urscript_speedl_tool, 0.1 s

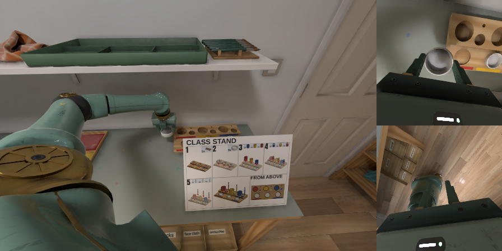R 408 485 -33, 4 100 4, 75 0 -66, 30. L -116 495 570, 1 97 26, 100 0 -2, 66. Base. Head 41 39. Camera 628, 0 63 78, 100 0 0

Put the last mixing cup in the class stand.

speedl(in_tool([0.000, 0.000, 0.000, 0.00, 0.00, 0.00]), a=5) # right
rq_move(186) # right
speedl(in_tool([0.000, 0.000, 0.000, 0.00, 0.00, 0.00]), a=5) # left
rq_move(115) # left
set_base([0.077, -0.073, 0.00])
set_head([0.00, 0.00])
